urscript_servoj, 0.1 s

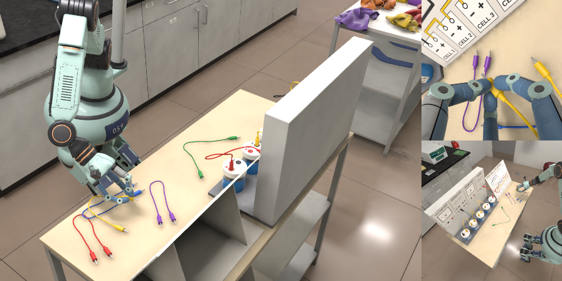R joints 59 35 104 84 51 38, 408 -407 86, 74 9 -67, -63 -28 -73, 8, tips 0 -10 143, 12 4 144, -12 5 144. Torso joints 205. Base. Camera 1028 -1092 984, -37 70 -61, 88 48 2
servoj([1.0370, 0.6042, 1.8149, 1.4583, 0.8947, 0.6610])
rq_move(241)
set_thumb([0.000, -0.010, 0.143])
set_index([0.012, 0.004, 0.144])
set_middle([-0.012, 0.005, 0.144])
set_torso([0.205])
set_base([0.000, 0.000, 0.0000])

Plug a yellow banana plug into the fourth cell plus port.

servoj([1.0291, 0.5706, 1.8274, 1.4390, 0.8898, 0.5662])
rq_move(255)
set_index([0.006, 0.003, 0.142])
set_middle([-0.006, 0.003, 0.142])
